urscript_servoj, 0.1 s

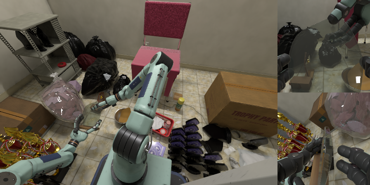R joints 104 46 44 119 40 43 -22, 436 -488 355, 79 47 -38, 1 -64 -77, 50, tips 0 -36 176, 15 36 179, -15 36 178. L joints -28 90 2 85 99 70 -108, 469 -407 300, 2 -99 -11, -100 -2 -2, 131, tips 0 81 177, 15 -74 179, -15 -71 178. Torso joints 9. Camera -10 -77 1094, 17 -65 -74, -97 -26 0
servoj([1.8199, 0.8090, 0.7680, 2.0842, 0.7022, 0.7584, -0.3869]) # right
rq_move(172) # right
set_thumb([0.000, -0.036, 0.176]) # right
set_index([0.015, 0.036, 0.179]) # right
set_middle([-0.015, 0.036, 0.178]) # right
servoj([-0.4973, 1.5749, 0.0385, 1.4916, 1.7291, 1.2212, -1.8826]) # left
rq_move(36) # left
set_thumb([0.000, 0.081, 0.177]) # left
set_index([0.015, -0.074, 0.179]) # left
set_middle([-0.015, -0.071, 0.178]) # left
set_torso([0.009])

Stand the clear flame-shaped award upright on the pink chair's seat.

servoj([1.8106, 0.8173, 0.7726, 2.0885, 0.7234, 0.7335, -0.3914]) # right
rq_move(171) # right
set_thumb([0.000, -0.037, 0.176]) # right
set_index([0.015, 0.035, 0.179]) # right
servoj([-0.4970, 1.5745, 0.0386, 1.4917, 1.7281, 1.2222, -1.8821]) # left
rq_move(61) # left
set_thumb([0.000, 0.048, 0.180]) # left
set_index([0.015, -0.049, 0.182]) # left
set_middle([-0.015, -0.045, 0.180]) # left
